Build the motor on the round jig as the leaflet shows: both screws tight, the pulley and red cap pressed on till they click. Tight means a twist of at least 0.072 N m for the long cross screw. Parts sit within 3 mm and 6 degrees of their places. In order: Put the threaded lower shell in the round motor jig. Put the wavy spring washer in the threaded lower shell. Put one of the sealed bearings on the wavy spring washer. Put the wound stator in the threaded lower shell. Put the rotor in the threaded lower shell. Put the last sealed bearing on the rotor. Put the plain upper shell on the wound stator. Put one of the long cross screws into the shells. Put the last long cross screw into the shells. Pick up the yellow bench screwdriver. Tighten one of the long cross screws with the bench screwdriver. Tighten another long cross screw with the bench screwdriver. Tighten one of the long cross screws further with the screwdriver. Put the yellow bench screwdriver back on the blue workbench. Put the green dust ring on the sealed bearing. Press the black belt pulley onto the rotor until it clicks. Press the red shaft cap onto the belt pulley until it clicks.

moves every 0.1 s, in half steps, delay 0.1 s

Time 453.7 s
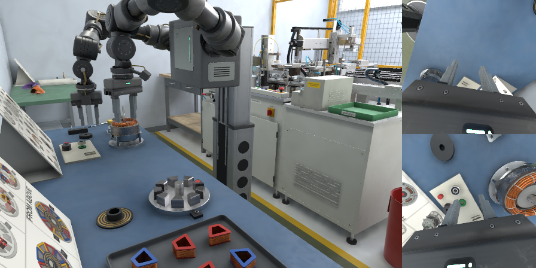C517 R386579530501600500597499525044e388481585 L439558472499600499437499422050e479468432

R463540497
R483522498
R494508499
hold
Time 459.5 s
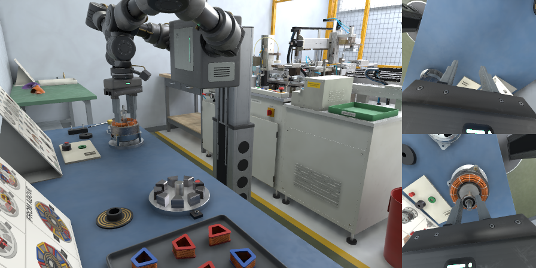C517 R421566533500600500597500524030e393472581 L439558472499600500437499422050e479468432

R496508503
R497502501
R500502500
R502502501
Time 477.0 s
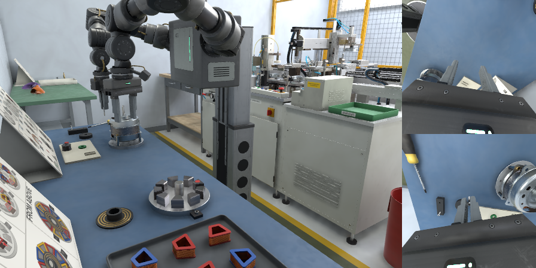C517 R396567563499600500581500441008e379472615 L439558472499600499437499422050e479468432

R595464459501464498500
R594466458501466498500
R589474463500466500500
R581484465500470500500
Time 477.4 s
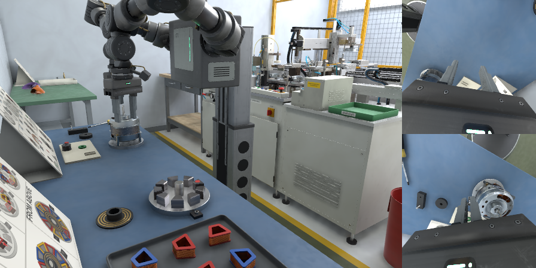C517 R415560555500600500592500462008e385465601 L439558472499600500437499422050e479468432

R552508477500480500500e524498449
R523530490
R505528498499498497500
hold
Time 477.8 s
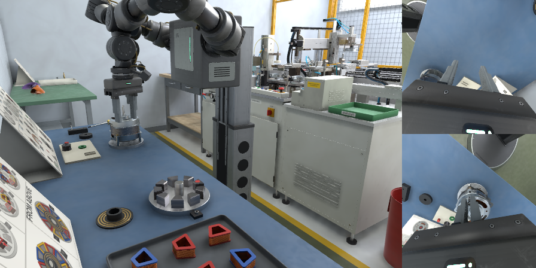C517 R426561550499600500597501476008e390464590 L439558472499600500437499422050e479468432

hold
hold
hold
hold
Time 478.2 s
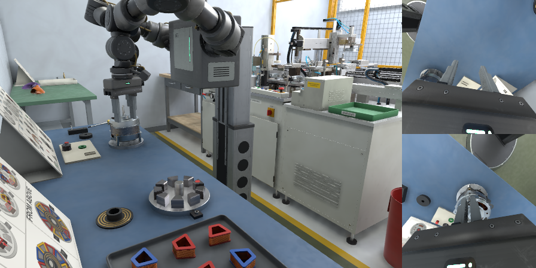C517 R426562550500600500597500476008e389466590 L439558472499600499437499422050e479468432

hold
hold
hold
hold
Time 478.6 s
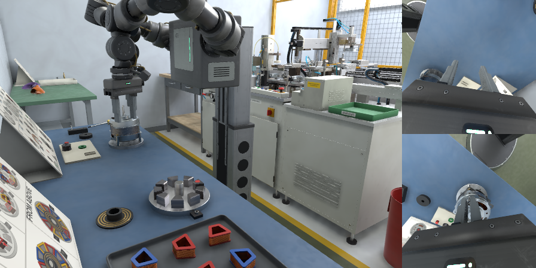C517 R426562550500600500597500476008e389466590 L439558472499600500437499422050e479468432

R500516500
R498532499
R498538499500502500500
R498530499
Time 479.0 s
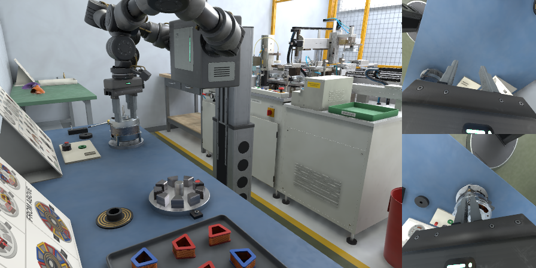C517 R426566550500600500597500476008e389468590 L439558472499600500437499422050e479468432

R500524500
R502520501
hold
hold
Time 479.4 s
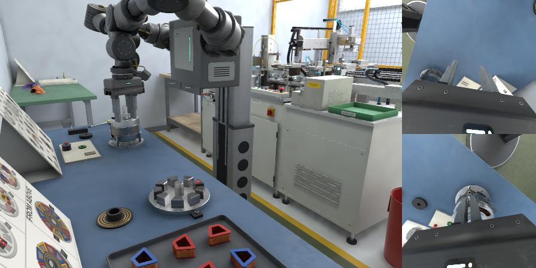C517 R426570549500600499597500475008e388472588 L439558472499600499437499422050e479468432

R497512501
hold
hold
hold
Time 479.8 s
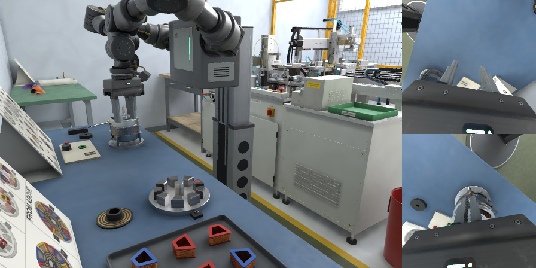C517 R426571549500600500597500475008e388474588 L438558472499600500437499422050e479468432

hold
hold
R500512500
R500526500
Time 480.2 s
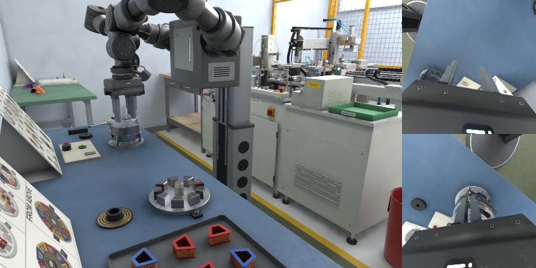C517 R426571549500600500597500475008e388474588 L439558472499600500437499422050e479468432

R502532501
R501526503
R499516502
hold
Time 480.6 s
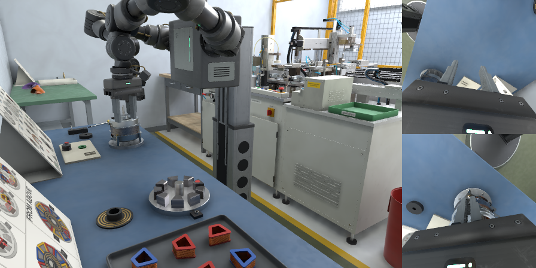C517 R426577549500600500597500475008e387479587 L439558472499600500437499422050e479468432

hold
hold
R500502500
R500500500500500500516
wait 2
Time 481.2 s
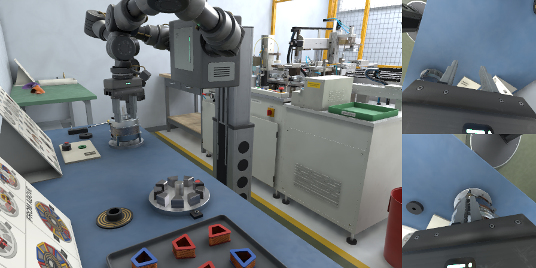C517 R426577549500600500597500475008e387479587 L439558472499600500437499422050e479468432

hold
hold
hold
R500472500
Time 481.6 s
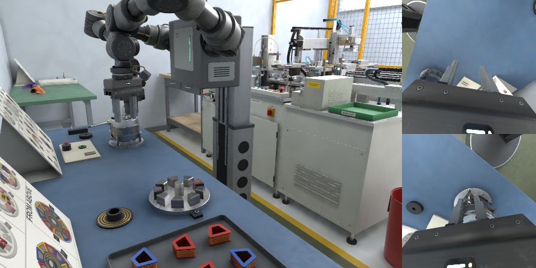C517 R426577549500600500597500475024e387479587 L439558472499600500437499422050e479468432

R495444502e506450514
R470436509e499440538
R441448519
R411478528500502500500
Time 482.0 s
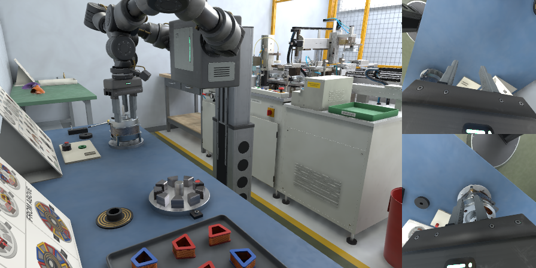C517 R421566551500600500597500475024e387469594 L439558472499600500437499422050e479468432

R396506532
R393526533
R393530533
R394532531
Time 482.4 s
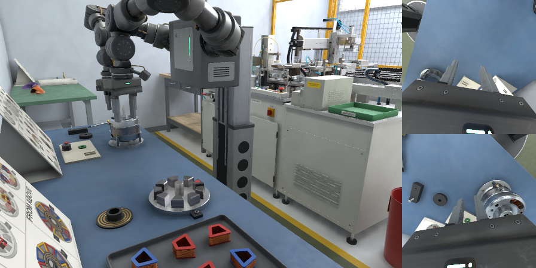C517 R402568556501600500597499474024e382471605 L438558472499600500437499422050e479468432

R394532531501502503500e484520548
R395532534e488518541
R395530534e490518537
R393530533e491522531
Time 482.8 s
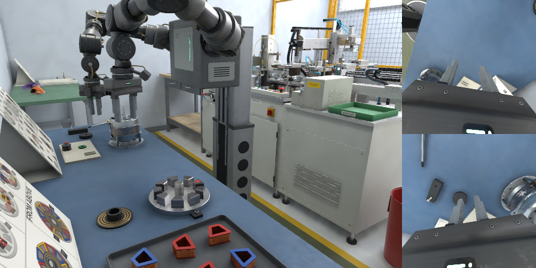C517 R378575564500600500597500474024e378477617 L439558472499600500437499422050e479468432

R394530531500502500500e493526519
R398530528e494524511
R404528529499502502500e495524504
R423522523e497518496
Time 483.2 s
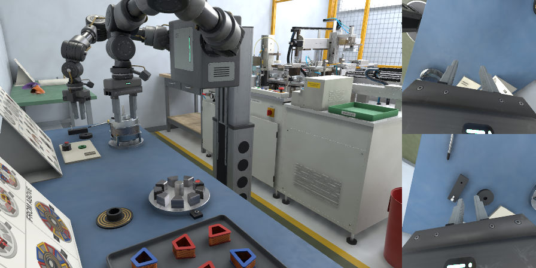C517 R360581569501600500596499473024e377480620 L439558472499600499437499422050e479468432

R445514515
R472508506
hold
R500500500
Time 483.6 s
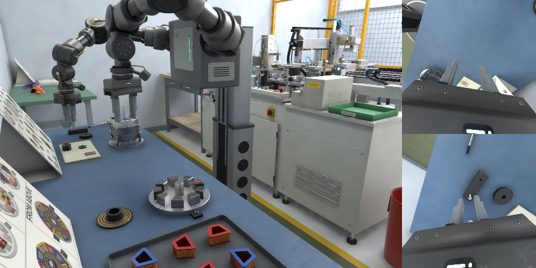C517 R350584572500600500596500473024e376483619 L439558472499600499437499422050e479468432

hold
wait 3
R502514501
R502526501
R504534502
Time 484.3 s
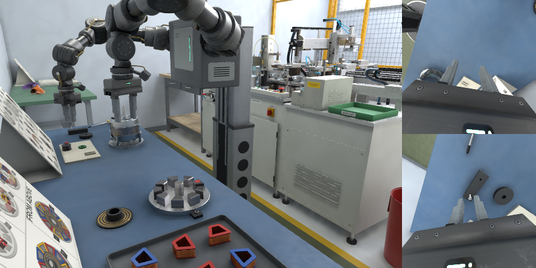C517 R351585572500600500596500473024e376485619 L439558472499600500437499422050e479468432

R502528501
R502518501
hold
hold
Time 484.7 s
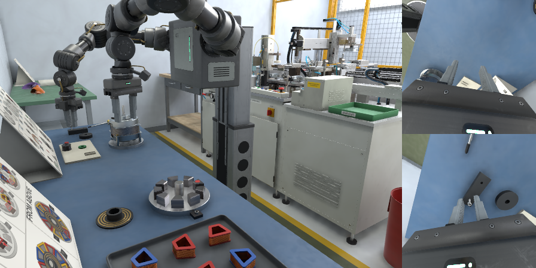C517 R351590572500600500596500473024e376488619 L438558472499600500437499422050e479468432

R500500500500500500476
R500500500
hold
hold
hold
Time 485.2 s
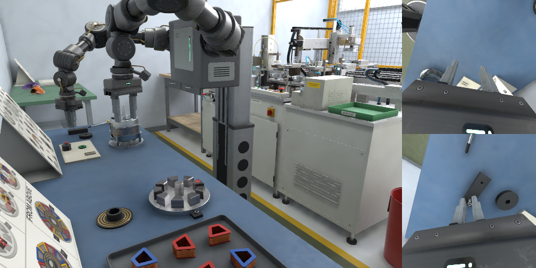C517 R351590572500600500596500473008e376488619 L439558472499600500437499422050e479468432

hold
hold
hold
R500472500
R504444497500496500500
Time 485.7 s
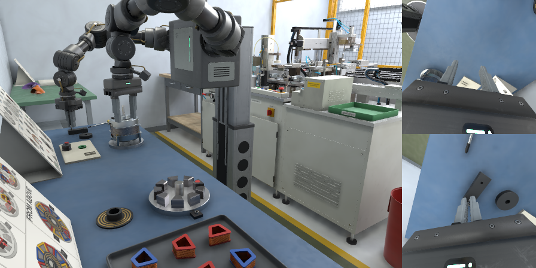C517 R351590572500600500596500473008e376488619 L439558472499600500437499422050e479468432

R516432486500478500500
R534442473501456498500
R547454461501438498500e512454472
R553466453501428498500e515454467
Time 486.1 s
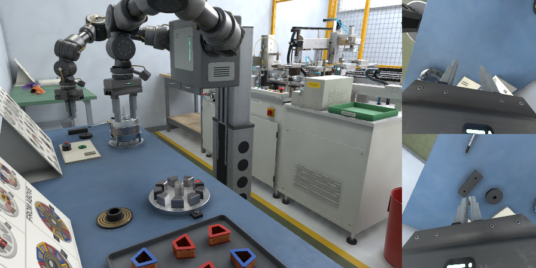C517 R355577569500600500600500492008e377480619 L439558473499600499437499422050e479468432

R556474452500424500500e516462461
R556476452500422500500e516466461
R557478455500424500500e517466462
R555478454500424500500
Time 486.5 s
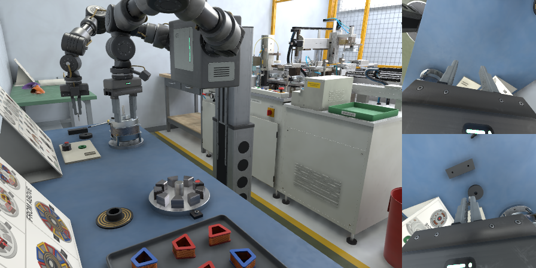C517 R366572559500600500590500544008e380472612 L439558472499600500437499422050e479468432

R556478452500424500500
R556476452500424500500
R557476451499424497500
R556476452499424497500e529470452
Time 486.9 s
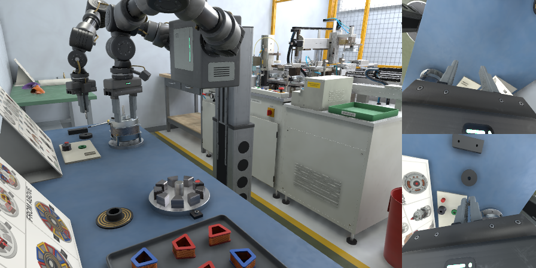C517 R379567548500600500549500587008e385464601 L439558472499600500437499422050e479468432

R555478454500424500500e534466452
R555476454500422500500
R556476452500424500500
R556476452498424499500
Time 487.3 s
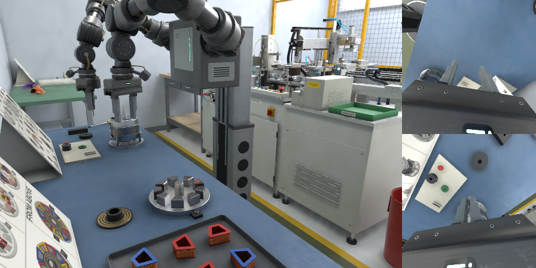C517 R388563540500600500505500600008e390459594 L439558472499600500437499422050e479468432

R556478452498424499500
R556480452500422500500e544472453
R555482454500424500500e548474451
R555486454500424500500e538486457
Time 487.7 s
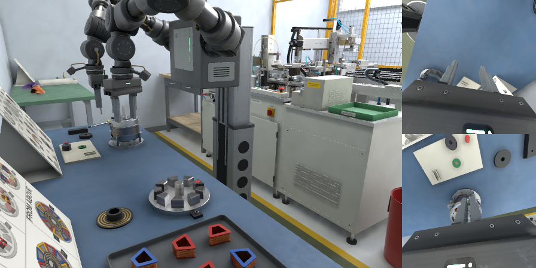C517 R400559531500600500453500588008e398454585 L438558472499600499437499422050e479468432

R556490452498424499500e530500459
R555496454498424499500e525510461
R551500459498426499500e524514463
R543506464500434500500e520518465
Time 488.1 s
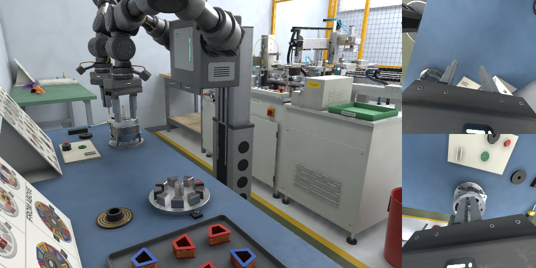C517 R411557521500600500415500552008e405453576 L439558472499600500437499422050e479468432

R531522475500456500500e506530471
R520532483500478500500e499536477
R507526495
R501512498
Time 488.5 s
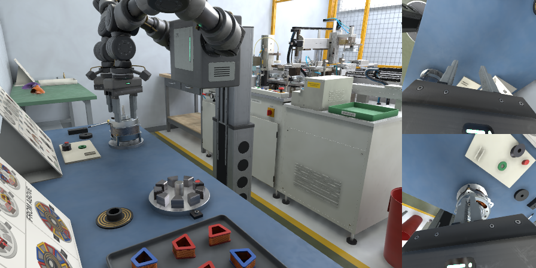C517 R417562516500600500404500527008e407459570 L439558472499600500437499422050e479468432

hold
hold
hold
hold
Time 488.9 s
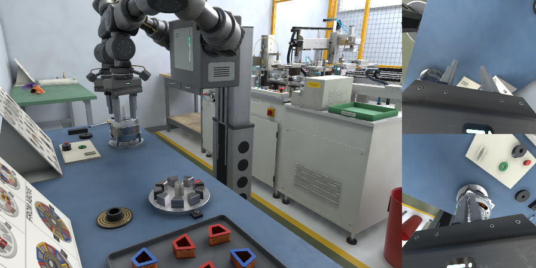C517 R416562516500600500404500527008e407459570 L439558472499600500437499422050e479468432

hold
R501522503500498500500
R504542505499496502500e488534492
R505546503e486542493
R502534501500498500500e487538495
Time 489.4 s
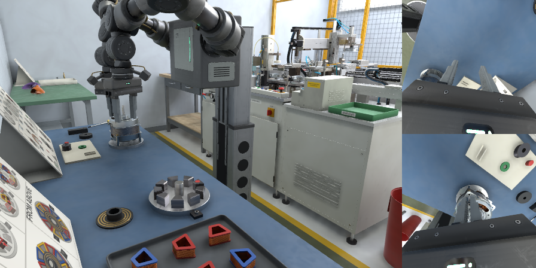C517 R417566517500600500403500526008e406462569 L439558472499600500437499422050e479468432

R500518500
hold
hold
hold
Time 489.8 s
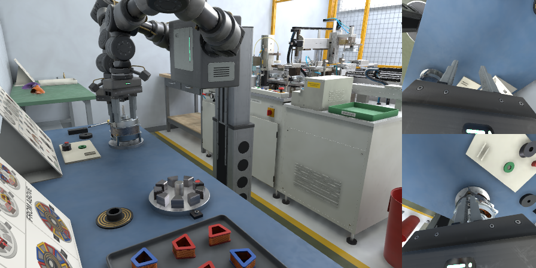C517 R417571517500600500403500525008e404467568 L439558472499600500437499422050e479468432

R500500500
R500502500
R500512500
R500524500e492524498
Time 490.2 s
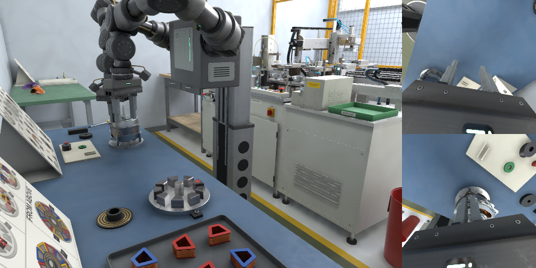C517 R417571517500600500403500525008e404468568 L439558472499600500437499422050e479468432

R500528500e488536498
R500526500e487536500
R499516502
hold
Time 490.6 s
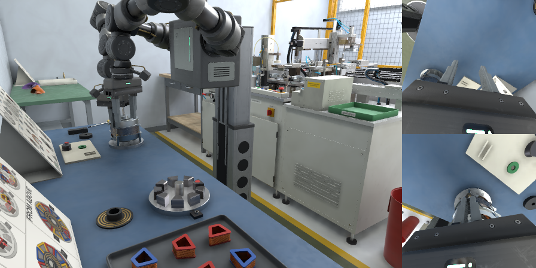C517 R417577517500600500403500525008e402474568 L439558472499600500437499422050e479468432

hold
R500500500
R500500500500500500516
hold
hold
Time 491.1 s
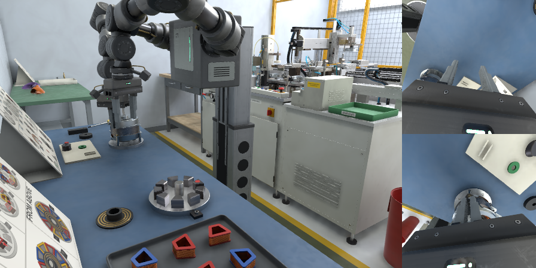C517 R417577517500600500403500525012e402474568 L439558472499600500437499422050e479468432

hold
hold
hold
R500470500
R498440504500500500531
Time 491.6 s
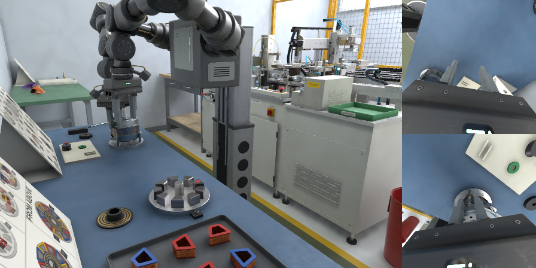C517 R417577517500600500403500525024e402474568 L439558472499600500437499422050e479468432

R494414515500502500500
R490406533500506500500
R480414560500512500500
R472432580500516500500
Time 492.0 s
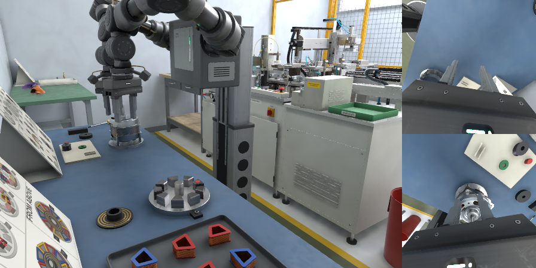C517 R416562519500600500404500527045e401464573 L439558472499600500437499422050e479468432

R467466595500518500500
R463496602500518500500e456486590
R464522605501520498500e455502587
R464536601501520498500
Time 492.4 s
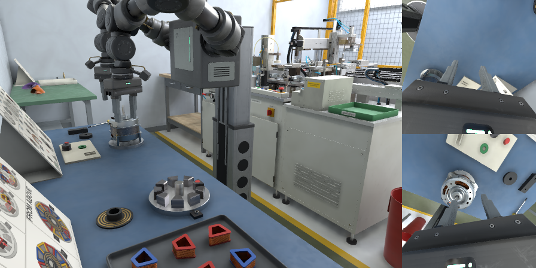C517 R409554540499600499408500539055e391456595 L439558472499600500437499422050e479468432

R467544600501518498500
R467548600502518501500
R465548599502520501500
R466546597500520500500
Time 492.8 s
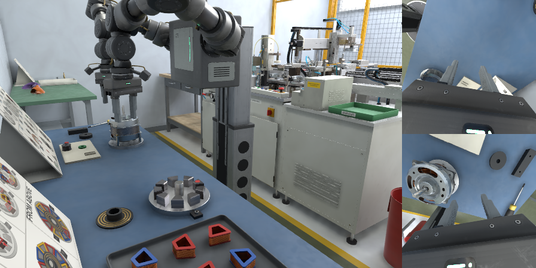C517 R402563560500600500414500551055e383463612 L439558472499600500437499422050e479468432

R467546600500518500500e476532591
R467546600500518500500e481532594
R465546599500518500500e486536592
R465548599500520500500e488554602
